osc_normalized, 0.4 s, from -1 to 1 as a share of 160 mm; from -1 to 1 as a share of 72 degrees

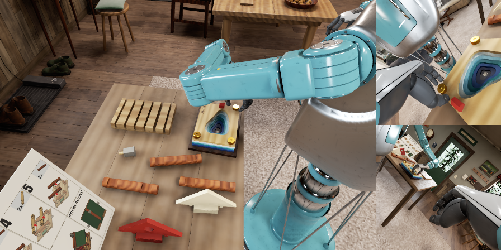R 340 -413 204, 17 30 -94, 47 81 34, 12, tips 16 33 125, 21 60 126, 4 60 125. L 368 115 73, 0 0 -100, 92 40 0, 37, tips 17 -22 124, 24 -73 125, 5 -75 125. Base. Camera -130 717 748, 55 -42 -72, -60 -80 1

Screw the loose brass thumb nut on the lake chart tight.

[0.000, 0.000, 0.000, 0.000, 0.000, 0.000, 0.77, 0.000, 0.000, 0.000, 0.000, 0.000, 0.000, 0.000, 0.000, 0.000, 0.000, 0.005, -0.004, 0.000, 0.000, 0.000, 0.29, -0.005, -0.028, 0.002, -0.001, 0.030, 0.001, 0.003, 0.014, 0.002, 0.000, 0.000, 0.000]
